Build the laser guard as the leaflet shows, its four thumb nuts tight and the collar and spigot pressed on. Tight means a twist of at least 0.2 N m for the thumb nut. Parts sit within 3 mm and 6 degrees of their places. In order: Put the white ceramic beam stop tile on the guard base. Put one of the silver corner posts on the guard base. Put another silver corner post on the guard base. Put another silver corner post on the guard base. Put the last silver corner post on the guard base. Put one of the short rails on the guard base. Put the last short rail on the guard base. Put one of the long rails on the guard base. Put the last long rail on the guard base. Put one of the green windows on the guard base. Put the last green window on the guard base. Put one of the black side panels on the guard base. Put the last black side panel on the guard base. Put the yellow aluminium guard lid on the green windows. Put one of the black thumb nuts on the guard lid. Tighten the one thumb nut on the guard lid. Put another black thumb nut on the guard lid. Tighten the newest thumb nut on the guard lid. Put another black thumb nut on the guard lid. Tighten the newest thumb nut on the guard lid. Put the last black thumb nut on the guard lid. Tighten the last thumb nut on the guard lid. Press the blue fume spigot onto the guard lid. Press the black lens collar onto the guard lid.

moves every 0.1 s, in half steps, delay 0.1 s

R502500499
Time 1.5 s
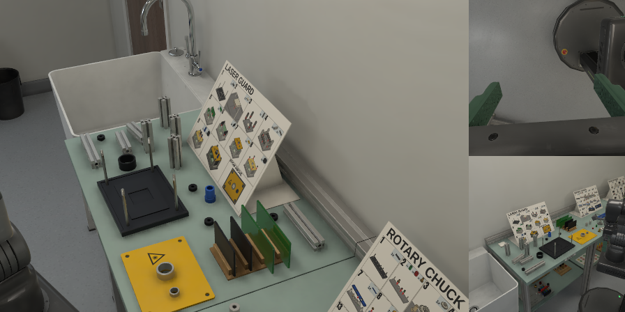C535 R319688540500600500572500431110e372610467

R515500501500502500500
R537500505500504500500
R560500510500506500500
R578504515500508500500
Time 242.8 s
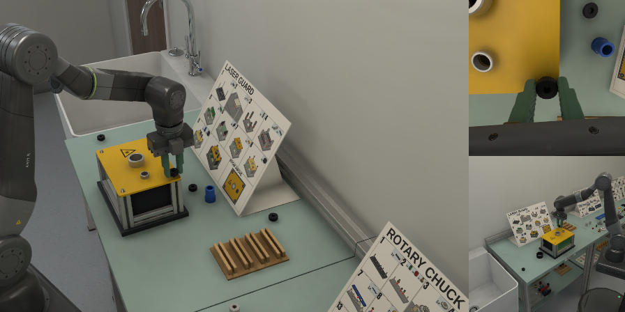C535 R455727556500600500591500540025e393619508

R499502496500604500500
R499502496500604500500
R499502496500604500500
R499502496500604500500
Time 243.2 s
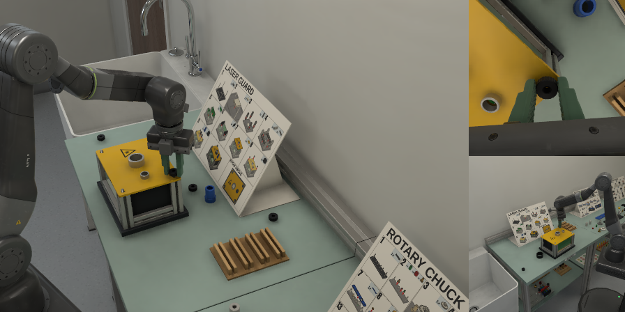C535 R455728556500600500594500466025e393619508

R499502496500604500500
R498502494500604500500
R499500496500604500500
R497500497500604500500
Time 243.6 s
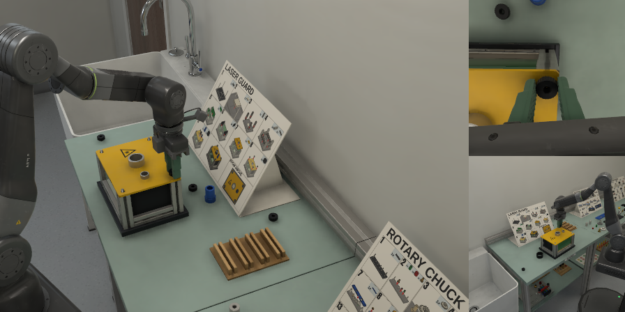C535 R455728556500600500544500410025e393619508

R497500497500604500500
R497500497500602500500
R497500497500602500500
R497500497500602500500
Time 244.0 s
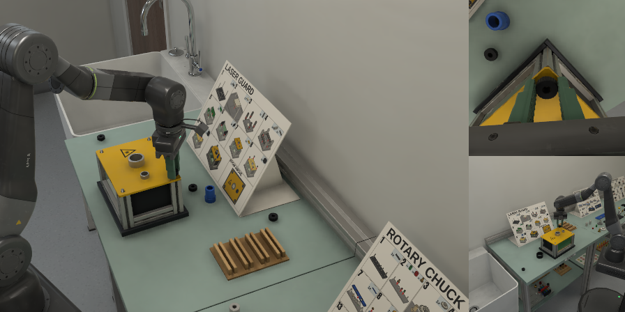C535 R454728556500600500469500405025e393619508

R497500497500602500500
R497500497500602500500
R497500497500604500500
R497502497500604500500
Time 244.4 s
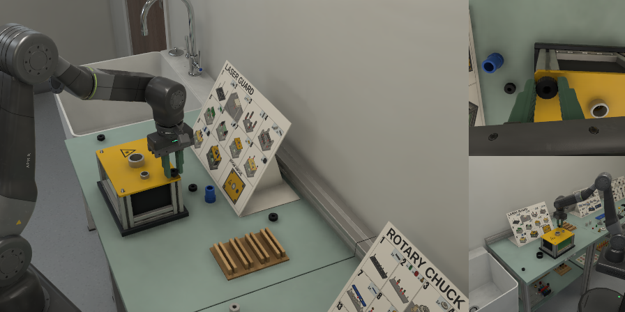C535 R454728556500600500412500453025e393619508

R497502497500602500500
R497502497500598500500
R497502497500582500500
R497502497500560500500
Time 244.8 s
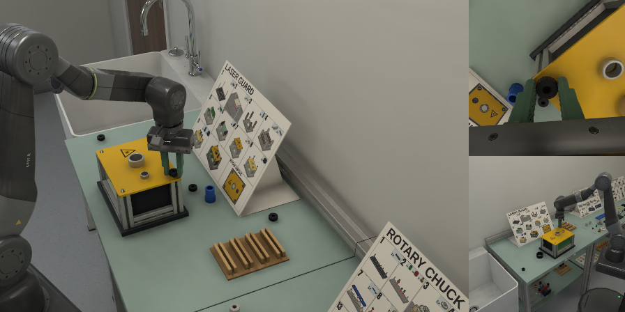C535 R454728556500600500403500525025e393619508

R497502497500532500500
hold
hold
R497502497500500500514
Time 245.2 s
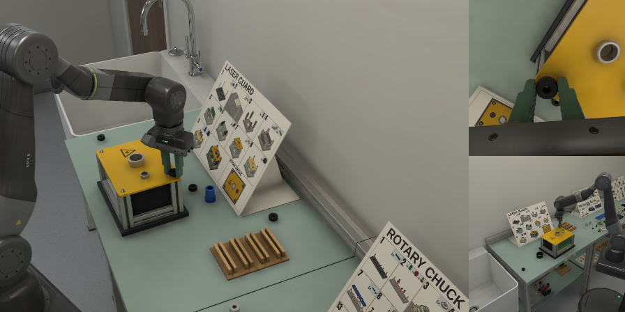C535 R454728556500600500410500544025e393619508

R497502497500500500513
hold
hold
hold
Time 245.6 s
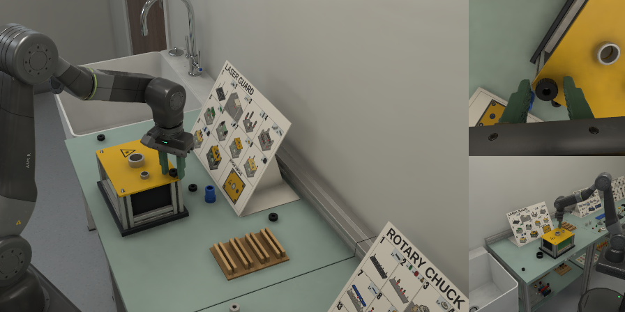C535 R454728556500600500410500544038e393619508

hold
R499498498500474500500
R499498498500446500500
R500498500500422500500
R500498500500406500500
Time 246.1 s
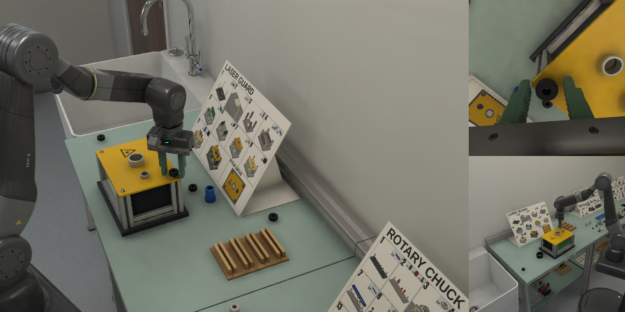C535 R454728556500600500402500519038e393619508

R497498499500400500500
R497498499500398500500
R497498499500398500500
R499500498500398500500
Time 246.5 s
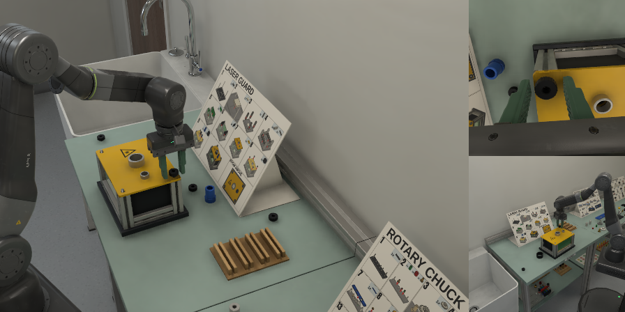C535 R454728556500600500416500446038e393619508

R499500498500398500500
R499498498500398500500
R499498498500400500500
R499498498501400502500
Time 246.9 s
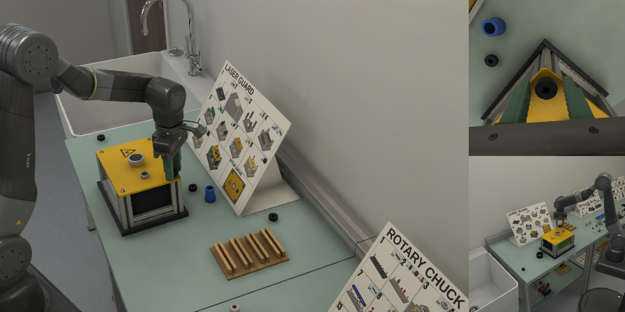C535 R454728555500600500476500403038e393619508

R499498496501398502500
R497500497500398500500
R497498497500398500500
R497498499500398500500
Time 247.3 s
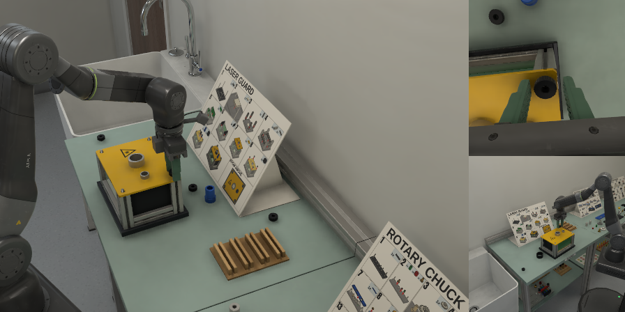C535 R454728555500600500550500413038e393619508

R499498498500398500500
R497500499500398500500
R497500499500398500500
R499498498500398500500
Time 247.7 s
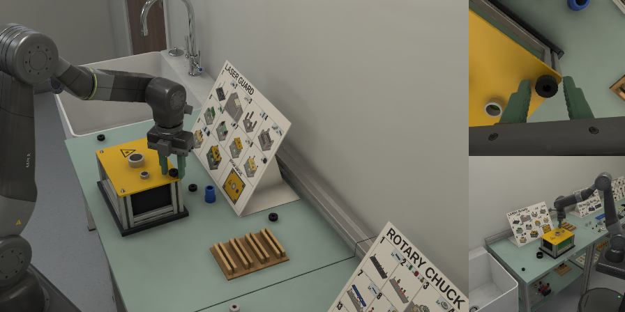C535 R454728555500600499596500472038e393619508

R499498498500398500500
R499498498500400500500
R497500499500400500500
R497500499500398500500
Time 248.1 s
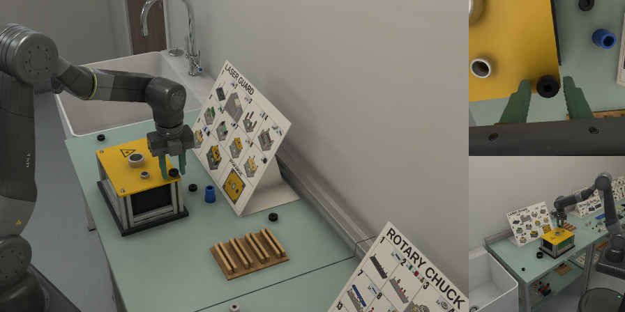C535 R455728555500600499589501546038e393619508

R499498498500398500500
R500498500502398499500
R500498500502398499500
R497498499500398500500
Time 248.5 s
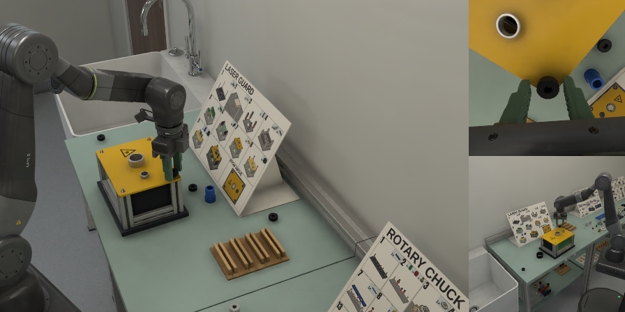C535 R455728556500600500532500595038e393619508

R497498499500398500500
R499498498500402500500
R499498498500420500500
R499500498500442500500
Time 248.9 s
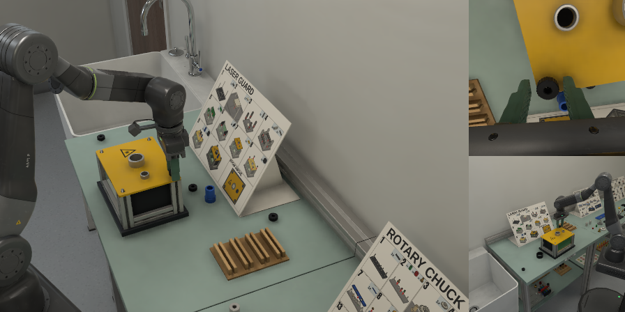C535 R454728556500600500460500592038e393619508

R499500498500468500500
hold
hold
R497498499500502500462
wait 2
